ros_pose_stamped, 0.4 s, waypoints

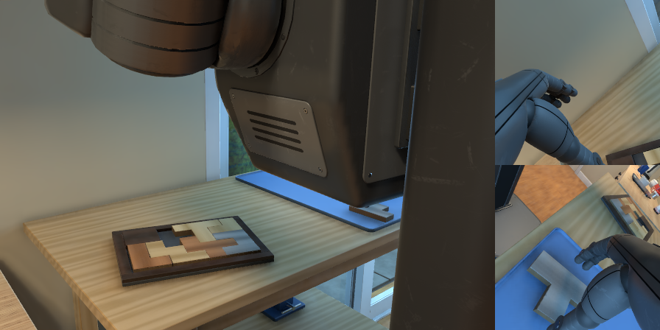R 380 -435 850, 0 0 -100, -13 99 0, 76, tips 12 -5 105, 20 83 105, 6 84 105, -9 34 55, -18 32 50. L 513 -25 1144, 0 0 -100, -100 0 0, 81, tips 13 10 103, 18 -89 104, 3 -90 105, -11 -90 102, -24 -88 86. Base. Camera -269 368 1204, 79 -55 -27, -57 -82 1
right_pose: {position: {x: 0.3798, y: -0.4354, z: 0.8500}, orientation: {x: -0.065, y: 0.998, z: 0.002, w: 0.002}}
right_gripper: {position: 0.0756}
right_thumb: {thumb_x: 0.0124, thumb_y: -0.0047, thumb_z: 0.1046}
right_index: {index_x: 0.0198, index_y: 0.0834, index_z: 0.1053}
right_middle: {middle_x: 0.0056, middle_y: 0.0835, middle_z: 0.1052}
right_ring: {ring_x: -0.0087, ring_y: 0.0343, ring_z: 0.0551}
right_little: {little_x: -0.0180, little_y: 0.0324, little_z: 0.0497}
left_pose: {position: {x: 0.5133, y: -0.0248, z: 1.1441}, orientation: {x: 0.708, y: -0.706, z: -0.001, w: 0.000}}
left_gripper: {position: 0.0806}
left_thumb: {thumb_x: 0.0126, thumb_y: 0.0103, thumb_z: 0.1033}
left_index: {index_x: 0.0177, index_y: -0.0890, index_z: 0.1043}
left_middle: {middle_x: 0.0033, middle_y: -0.0895, middle_z: 0.1053}
left_ring: {ring_x: -0.0105, ring_y: -0.0901, ring_z: 0.1021}
left_little: {little_x: -0.0237, little_y: -0.0879, little_z: 0.0857}
base: {forward: 0.0000, left: 0.0000, turn_left: 0.000}

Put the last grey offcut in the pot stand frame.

right_pose: {position: {x: 0.3808, y: -0.4337, z: 0.8497}, orientation: {x: -0.065, y: 0.998, z: 0.001, w: 0.002}}
right_gripper: {position: 0.0755}
right_thumb: {thumb_x: 0.0126, thumb_y: -0.0044, thumb_z: 0.1046}
right_index: {index_x: 0.0197, index_y: 0.0831, index_z: 0.1053}
right_middle: {middle_x: 0.0055, middle_y: 0.0831, middle_z: 0.1052}
right_ring: {ring_x: -0.0087, ring_y: 0.0342, ring_z: 0.0546}
right_little: {little_x: -0.0179, little_y: 0.0325, little_z: 0.0492}
left_pose: {position: {x: 0.5136, y: -0.0250, z: 1.1439}, orientation: {x: 0.708, y: -0.707, z: -0.001, w: 0.000}}
base: {forward: 0.0001, left: 0.0002, turn_left: 0.000}
